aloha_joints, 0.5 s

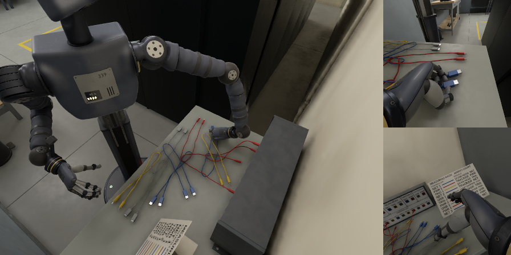R joints -43 7 9 138 74 -43 -2, 315 -115 242, 22 86 -46, 97 -14 20, 96, tips 15 -12 123, 21 106 124, 4 106 125, -13 107 122, -28 104 102. L joints 45 66 -110 62 -59 74 52, 167 529 2, -46 23 -86, 46 89 0, 4, tips 18 -32 107, 19 -60 109, 6 -44 68, -9 -40 61, -21 -39 55. Torso joints 881. Base. Camera 777 26 979, -56 30 -77, 44 90 3
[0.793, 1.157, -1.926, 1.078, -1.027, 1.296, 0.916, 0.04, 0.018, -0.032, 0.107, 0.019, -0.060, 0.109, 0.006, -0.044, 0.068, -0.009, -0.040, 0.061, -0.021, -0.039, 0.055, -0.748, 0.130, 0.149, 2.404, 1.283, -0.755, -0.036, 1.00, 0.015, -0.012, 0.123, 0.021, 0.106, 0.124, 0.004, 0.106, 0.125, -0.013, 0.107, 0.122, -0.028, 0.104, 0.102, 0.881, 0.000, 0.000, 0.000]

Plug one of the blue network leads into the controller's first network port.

[0.929, 1.310, -1.929, 1.335, -1.192, 1.369, 1.006, 0.00, 0.021, -0.057, 0.091, 0.023, -0.035, 0.090, 0.006, -0.044, 0.064, -0.010, -0.040, 0.058, -0.021, -0.040, 0.052, -0.749, 0.131, 0.151, 2.403, 1.287, -0.754, -0.038, 1.00, 0.015, -0.012, 0.123, 0.021, 0.106, 0.124, 0.004, 0.106, 0.125, -0.013, 0.107, 0.122, -0.028, 0.104, 0.102, 0.881, 0.000, 0.000, 0.000]
